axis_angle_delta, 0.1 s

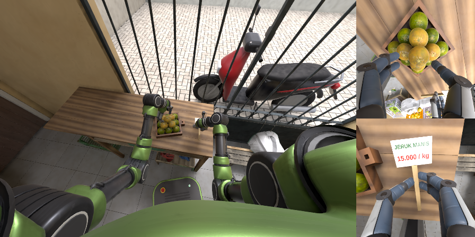R 482 -222 77, 27 -3 -96, -20 -98 -3, 5, tips 0 -10 145, 12 12 146, -12 12 146. L 570 8 150, 0 0 -100, 63 -77 0, 66, tips 0 42 145, 12 -41 146, -12 -41 146. Base. Camera 102 -11 845, 53 -8 -84, -15 -99 0

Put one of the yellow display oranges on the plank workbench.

right position: -1.5 -2.2 -2.4; rotation: 0.10 0.99 -0.11 11.1; gripper: 0.0; thumb: 0.0 0.8 -0.3; index: 0.0 -0.8 -0.3; middle: 0.0 -0.7 -0.3
left position: 0.3 -0.8 -0.1; rotation: -0.69 -0.72 0.08 0.1; gripper: 6.6; thumb: 0.0 0.1 0.0; index: 0.0 0.0 0.0; middle: 0.0 0.0 0.0
base: 0.0 0.0 0.0
